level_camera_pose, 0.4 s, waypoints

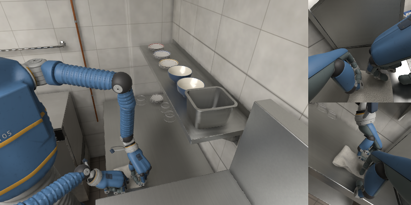R -231 1146 672, 3 100 1, 96 -4 27, 13, tips 30 48 176, 31 103 179, 11 70 119, -19 64 106. L -105 1145 720, -9 98 -16, -76 4 65, 0, tips 30 -64 174, 34 -84 179, 11 -72 101, -18 -69 90. Camera 2003, 0 58 82, 100 0 0
R442787418503600501596496527013t500500500i500500500m500500500r500500500 L474786430491598484424504565000t500500500i500500500m500500500r500500500

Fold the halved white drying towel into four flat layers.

R442787418503600501596497527014t500499500i500502500m500500499 L475786430492598485424504565000t503486494i503516491
